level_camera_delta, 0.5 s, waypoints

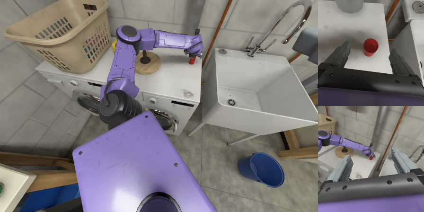R 250 60 158, -14 16 98, 90 -38 19, 94. L 246 463 691, 30 71 64, 90 0 -43, 94. Camera 553, 0 86 50, 100 0 0

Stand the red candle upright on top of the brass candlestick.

R500500500 L516558533500500500479
